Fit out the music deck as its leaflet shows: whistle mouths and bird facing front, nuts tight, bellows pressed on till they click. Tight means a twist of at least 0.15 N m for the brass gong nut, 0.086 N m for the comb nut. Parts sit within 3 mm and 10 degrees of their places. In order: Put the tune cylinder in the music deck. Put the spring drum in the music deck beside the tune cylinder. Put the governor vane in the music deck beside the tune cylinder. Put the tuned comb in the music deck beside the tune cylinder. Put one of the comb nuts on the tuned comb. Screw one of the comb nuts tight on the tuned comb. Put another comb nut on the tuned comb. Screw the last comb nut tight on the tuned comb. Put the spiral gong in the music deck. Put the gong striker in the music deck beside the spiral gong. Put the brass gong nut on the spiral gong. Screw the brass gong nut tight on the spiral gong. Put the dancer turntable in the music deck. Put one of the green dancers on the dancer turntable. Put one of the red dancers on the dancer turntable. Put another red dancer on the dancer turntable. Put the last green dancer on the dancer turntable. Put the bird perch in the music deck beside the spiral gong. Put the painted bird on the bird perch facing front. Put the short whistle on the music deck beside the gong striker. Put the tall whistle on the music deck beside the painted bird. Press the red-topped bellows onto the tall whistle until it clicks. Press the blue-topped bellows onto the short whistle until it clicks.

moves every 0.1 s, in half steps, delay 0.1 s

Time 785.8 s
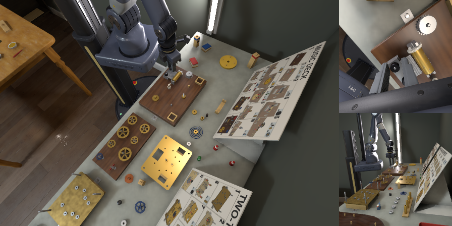C564 R490662386502600501561500420026e466525403

R498500499499398502500
R500500500500394500500
R500500500500396500500
R498500499500394500500
R498500499500394500500
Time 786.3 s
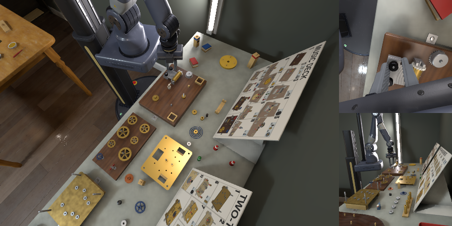C564 R490662386500600500600500492026e466525403

R498498499500414500487
R500498500500458500500
R500500500500488500500
hold
hold
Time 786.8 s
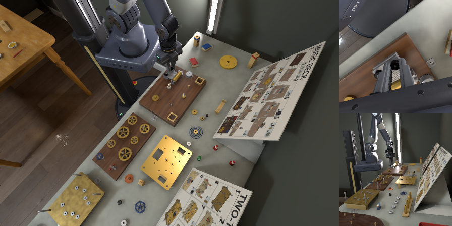C564 R489662386499600500582500558016e466525403

hold
R506500500501502498495
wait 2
R506500500499550497500
R506500500499600497500
R506500500501618498500
R506500500501618498500
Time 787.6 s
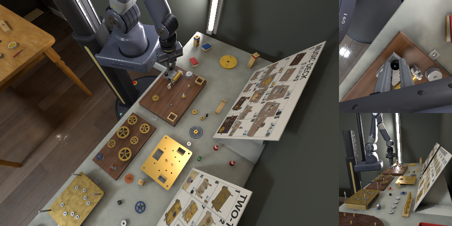C564 R489662386499600500593501536016e466525403

R506500500501618496500
R508500501500618496500
R508500501499620497500
R508500501501620498500
R508500501501620496500
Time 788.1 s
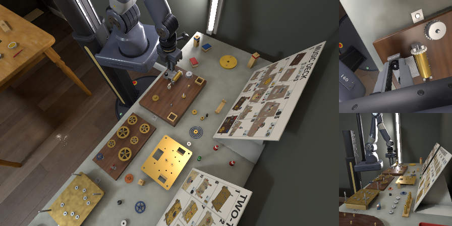C564 R489662386499600500567501426016e466525403

R508500501500620496500
R508500501500620496500
R506500500501620496500
R506500500501618496500
R506500500501618498500
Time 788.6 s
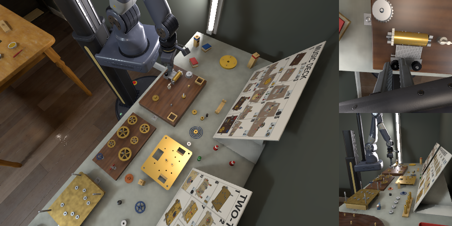C564 R489662386499600500463500407016e466525403

R506500500499620497500
R506500500499620497500
R506500500501618496500
R506500500501618496500
R506500500499620497500
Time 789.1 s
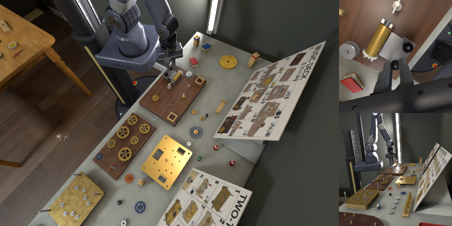C564 R489662386499600500401499489016e466525403

R506500500499620497500
R506498500499620497500
R506498500501620496500
R506498500500620496500
R506498500499620497500
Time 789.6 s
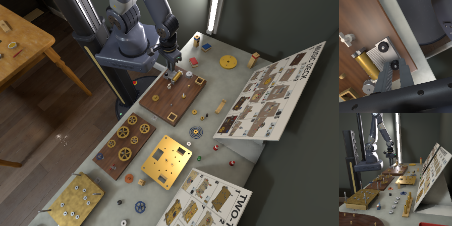C564 R489662386499600500446499584016e466525403

R506498500499618497500
R506498500501610498500
R506498500501570498500
R506498500499528497500
hold
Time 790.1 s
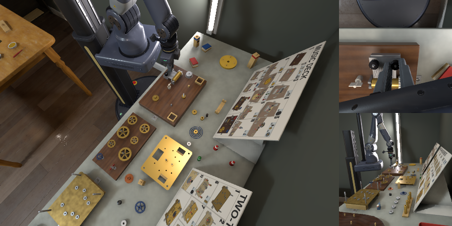C564 R489663386498600500536500593016e466525403

hold
R500500500500500500500
hold
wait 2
R500500500500500500515
R500500500500500500509
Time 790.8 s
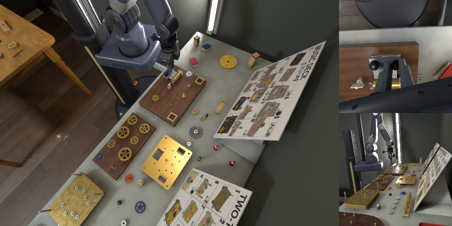C564 R489663386499600500538501592016e466525403

hold
hold
R500500500500498500500
R502500501501466498500
R504500500501422498500
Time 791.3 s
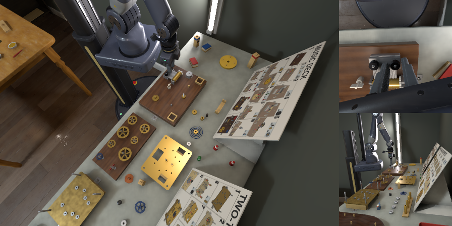C564 R489663386498600500537501593025e466525403

R504498500501396498500
R503498499500388500500
R500500500500388500500
R500500500500386500500
R498500499500386500500
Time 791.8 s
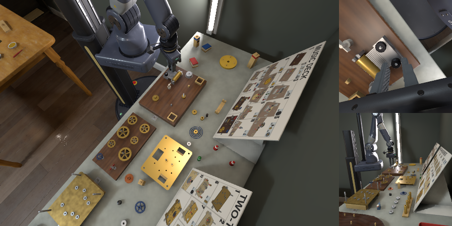C564 R490663386500600500441500581025e466525403

R498500499499386502500
R500500500499386502500
R500500500500388500500
R500500500500388500500
R501498498500386500500
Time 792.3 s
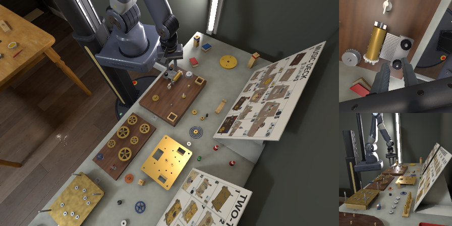C564 R490663386500600500400500498025e466525403

R501498498500386500500
R500500500500386500500
R498500499500386500500
R498500499500386500500
R500500500498388499500
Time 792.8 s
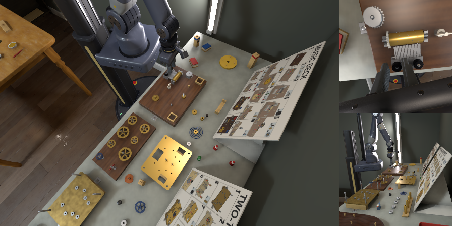C564 R490663386500600501464500407025e466525403

R500500500497386501500
R500500500499386502500
R500500500500386500497
R498500499500388500500
R498498499500390500490
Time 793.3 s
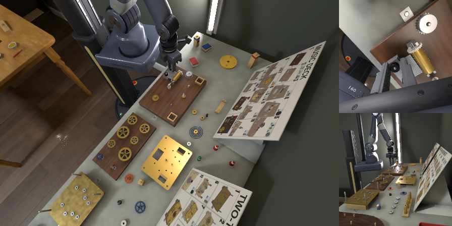C564 R490663386500600500565500424022e466525403

R501498498500420500500
R504498495498466499500
hold
R504498495498502499495
R504498495499536497500
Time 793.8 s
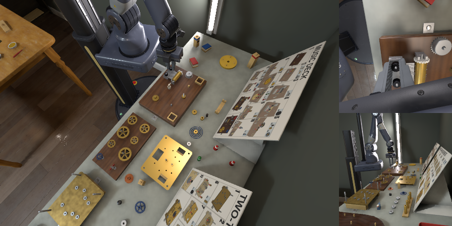C564 R489663387499600501592501461016e466525403

R504498495499580497500
R504498495498608499500
R504498495498616499500
R503498497499616497500
R503500497499616497500
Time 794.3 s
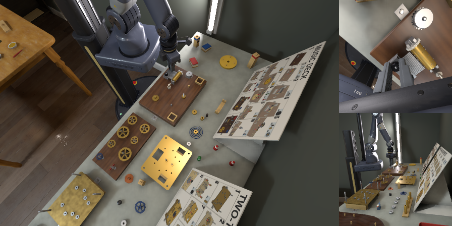C564 R489663386499600500536501407016e466525403

R503500499501618498500
R503500499501616498500
R502500501501616498500
R502500501501618498500
R503500503501618498500
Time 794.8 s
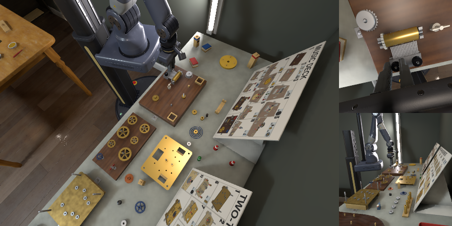C564 R489663386499600500435499424016e466525403

R503500503501618498500
R505500504501616498500
R505500504501616496500
R507500505501616496500
R507500505501618496500
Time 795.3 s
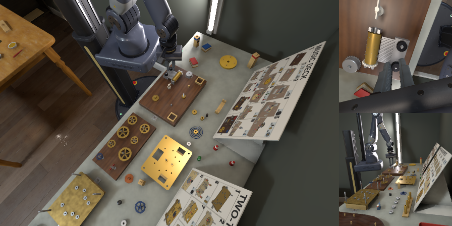C564 R489663386499600499402499520016e466525403

R509500505501616496500
R509500503501616496500
R509500503500618496500
R510500502500618496500
R508500501501616496500
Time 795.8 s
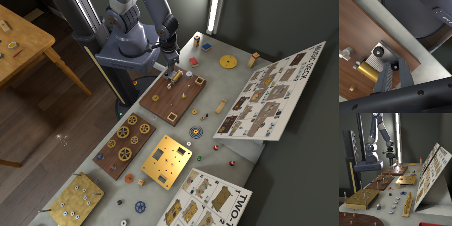C564 R489663386499600500461500592016e466525403

R508500501501616496500
R508500501499582497500
R509500499499538497500
hold
hold
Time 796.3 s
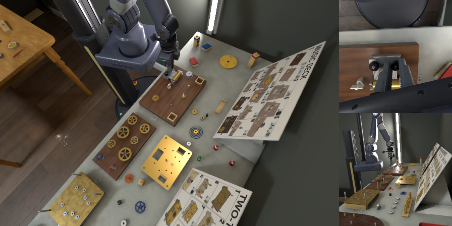C564 R489663386499600500539501592016e467525403

R500500500500500500500
hold
hold
hold
R502500501500500500515
R502500501500500500509
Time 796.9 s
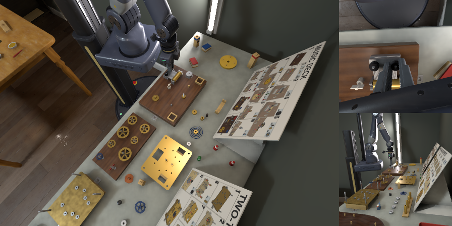C564 R489663386499600500538501592016e466525403

R500500500
hold
R500500500501494498500
R503500499501456498500
R504498500501416498500
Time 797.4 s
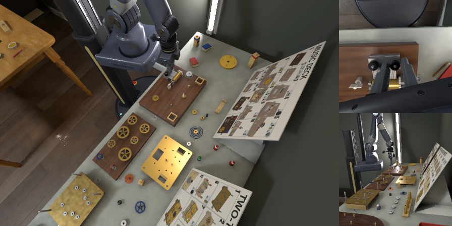C564 R489663386499600500533500595025e467525403

R504498500500394500500
R503500499500388500500
R500500500500388500500
R498500499500386500500
R498500499500386500500
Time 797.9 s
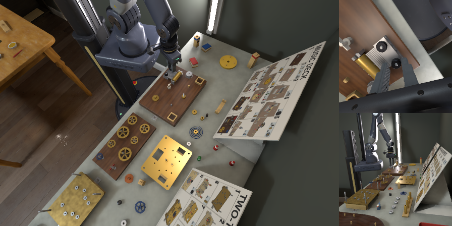C564 R490663386500600500446500584025e467525403

R500500500500386500500
R500498500498386499500
R500498500498388499500
R500500500499386502500
R500500500499386502500
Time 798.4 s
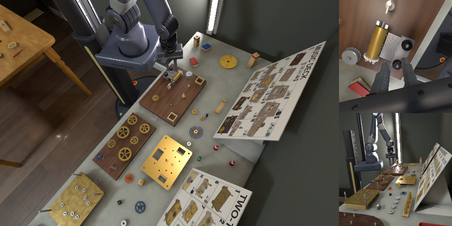C564 R490663386500600500401500483025e466525403

R501500498500386500500
R501500498500386500500
R498500499500386500500
R497500501500386500500
R500500500499386502500
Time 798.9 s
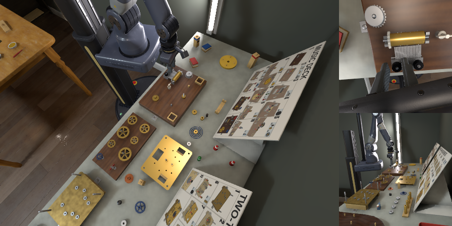C564 R490663386500600500468500405025e467525403

R500500500497386501500
R500500500500388500500
R498498499500386500497
R498498499500386500500
R500500500500390500488
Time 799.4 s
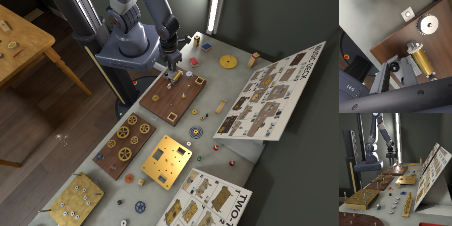C564 R490663386500600500559500420024e467525403

R501500498500430500500
R504500495498474499500
hold
R504500495498504499495
R504500495499544497500
